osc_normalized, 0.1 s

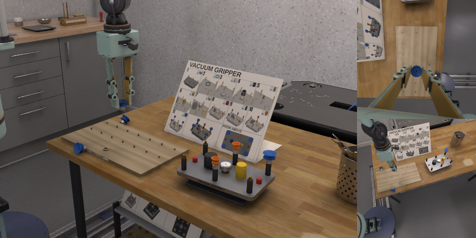R 495 359 184, 0 1 -100, -12 -99 0, 38. Base. Camera 1532 -523 650, -61 70 -37, 75 66 0

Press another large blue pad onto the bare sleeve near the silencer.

[0.137, -0.012, 0.009, -0.005, -0.008, -0.020, 0.67, 0.000, 0.000, 0.000]
